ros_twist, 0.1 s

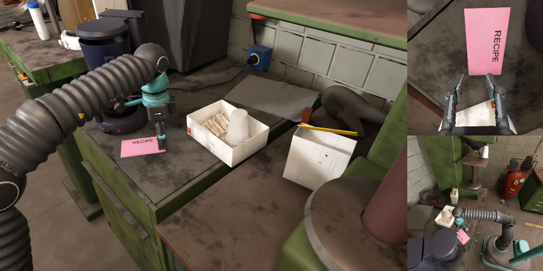R 546 112 820, 0 0 -100, 51 86 0, 44. Camera 236 -411 1306, 52 58 -62, 74 -67 -1

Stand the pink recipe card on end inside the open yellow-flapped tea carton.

twist: {linear: {x: 0.000, y: 0.000, z: 0.000}, angular: {x: 0.00, y: 0.00, z: 0.00}}
gripper: {position: 0.044}
